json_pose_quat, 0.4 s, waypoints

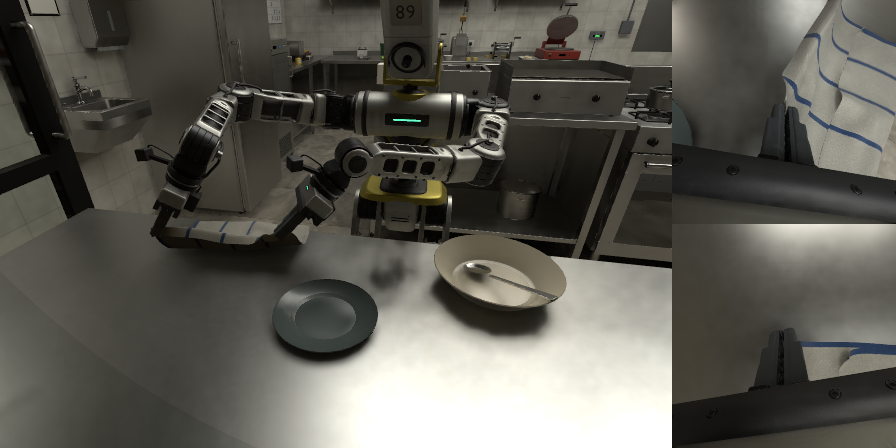R 577 -473 76, 19 -52 -83, -94 -35 0, 3. L 537 -217 77, 26 -66 -71, -93 -37 1, 2. Camera 1146 39 453, -85 -20 -48, -22 98 -1
{"right": {"position": [0.577, -0.473, 0.076], "rotation": [0.168, 0.787, -0.544, 0.240], "gripper": 0.003}, "left": {"position": [0.537, -0.217, 0.077], "rotation": [0.218, 0.765, -0.517, 0.315], "gripper": 0.002}}

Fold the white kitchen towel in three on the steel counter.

{"right": {"position": [0.577, -0.473, 0.075], "gripper": 0.005}, "left": {"position": [0.538, -0.217, 0.076], "rotation": [0.219, 0.765, -0.517, 0.315], "gripper": 0.000}}
